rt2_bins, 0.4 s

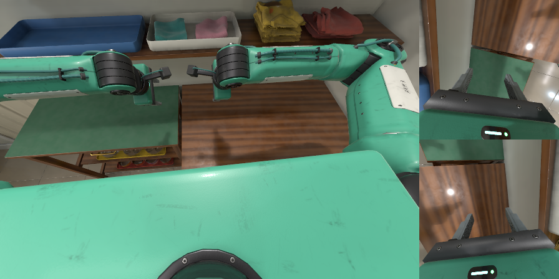R 523 -71 1080, 56 9 -82, 82 -2 57, 71. L 526 148 1080, 56 -12 -82, -83 2 -56, 71. Base. Camera 118 -6 1467, 44 -5 -89, -11 -99 0

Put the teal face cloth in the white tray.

0 109 90 72 129 167 128 73 111 142 71 129 167 128 76 128 128 128
